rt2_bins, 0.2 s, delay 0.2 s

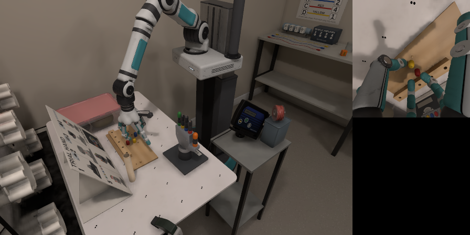R 569 256 62, 0 0 -100, 100 1 0, 42, tips 0 -29 147, 112 -37 129, 17 24 147, -17 23 147, -109 -35 133. Base. Camera 730 1063 743, -35 -72 -60, -89 46 -3

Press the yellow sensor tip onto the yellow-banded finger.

0 128 128 127 128 128 128 188 128 128 128 128 128 128 128 128 128 128 128 128 128 128 128 128 128 128
